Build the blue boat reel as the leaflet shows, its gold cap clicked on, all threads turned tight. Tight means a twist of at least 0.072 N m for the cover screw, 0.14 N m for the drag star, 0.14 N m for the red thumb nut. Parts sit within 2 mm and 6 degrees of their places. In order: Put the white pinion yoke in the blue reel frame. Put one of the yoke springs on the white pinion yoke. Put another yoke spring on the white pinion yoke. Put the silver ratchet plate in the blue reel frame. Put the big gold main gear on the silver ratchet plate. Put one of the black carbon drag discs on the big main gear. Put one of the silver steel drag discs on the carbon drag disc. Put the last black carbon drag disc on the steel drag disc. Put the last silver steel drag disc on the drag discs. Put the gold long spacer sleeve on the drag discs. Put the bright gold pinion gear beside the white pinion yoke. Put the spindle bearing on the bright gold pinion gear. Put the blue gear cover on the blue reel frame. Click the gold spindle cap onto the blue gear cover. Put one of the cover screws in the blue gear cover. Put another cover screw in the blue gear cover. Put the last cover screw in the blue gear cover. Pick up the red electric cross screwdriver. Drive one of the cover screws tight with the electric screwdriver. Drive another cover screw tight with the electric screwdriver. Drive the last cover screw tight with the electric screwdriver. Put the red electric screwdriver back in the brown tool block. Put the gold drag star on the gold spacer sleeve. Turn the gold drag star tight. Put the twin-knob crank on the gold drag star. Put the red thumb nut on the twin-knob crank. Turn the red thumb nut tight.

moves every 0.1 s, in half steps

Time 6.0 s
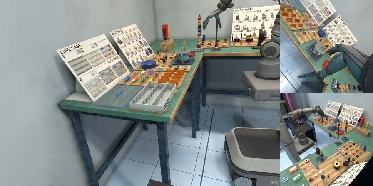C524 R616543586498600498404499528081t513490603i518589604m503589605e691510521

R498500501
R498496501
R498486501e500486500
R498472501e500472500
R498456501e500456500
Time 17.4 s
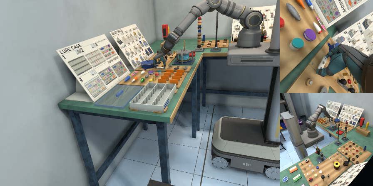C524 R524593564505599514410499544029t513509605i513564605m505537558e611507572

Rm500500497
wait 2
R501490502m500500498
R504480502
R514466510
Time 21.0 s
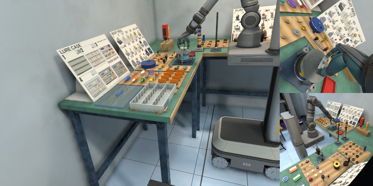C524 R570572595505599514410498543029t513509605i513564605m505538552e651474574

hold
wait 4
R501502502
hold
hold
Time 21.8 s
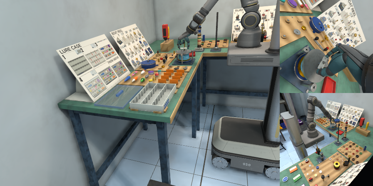C524 R570573595505599514410498543029t513509605i513564605m505538552e651474574

R498500501
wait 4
R499502503
R499504503
hold
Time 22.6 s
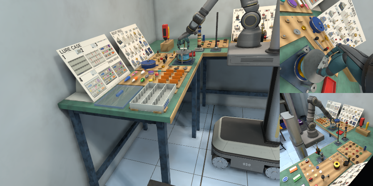C524 R569573595505599514410498543029t513509605i513564605m505538552e651475574

R501504502
R501504502
R500504500
R500504500
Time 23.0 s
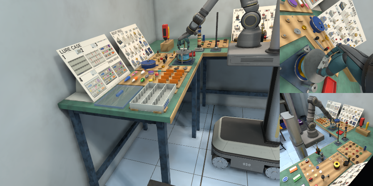C524 R570574595505599514410498543029t513509605i513564605m505538552e650475574

R500504500
hold
hold
hold
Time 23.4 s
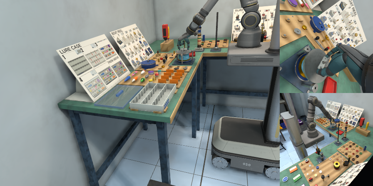C524 R570574595505599514410498543029t513509605i513564605m505538552e650475574

hold
R499510503
R499516503t500511499i501490499
R499516503t500504500i500497500
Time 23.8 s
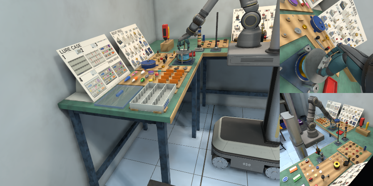C524 R570575595505599514410498543030t513509605i513565605m505538552e649475575

Rt500499500i500501500
R501504502t500498500i500501500
Rt500498500i500502500
Rt500498500i500502500
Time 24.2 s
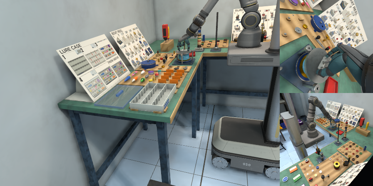C524 R570576595505599514410498543032t513507605i512566605m505538552e649475575

Rt500495500i500508500m500500502
Rt500495500i500509500m500499505
Rt501495500i501509500
Rt501496500i501507500m500500505
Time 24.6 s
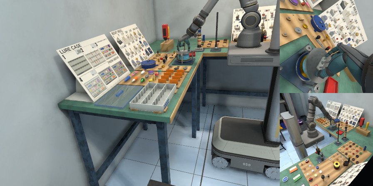C524 R570576595505599514410498543040t512503605i512574605m505537557e649475575

Rm500500505
Rt500501500i500499500m500500505
Rt500508500i500492500m500499503
Rt501514500i501486500m500500498
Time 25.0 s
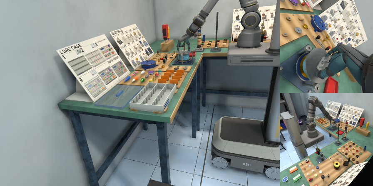C524 R570576595505599514410498543039t512504605i512574605m505537562e649475575

Rt501516500i501484500
Rm500500497
Rt501507499m500500497
R499500498t501498500i500502500
R497484485497502499500m500500499
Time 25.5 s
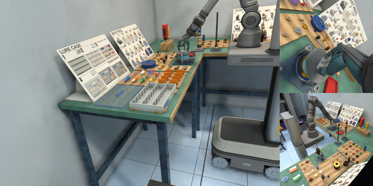C524 R570576595505599514410498543027t512511605i513565605m505537557e649475575

R492468464496506501500t500498500m500500502
R487466424492516503500t500497500i500503500m500500503
R483480390489526505500t500496500i500506500m500500505
R501500504500500500500t500496500i500506500
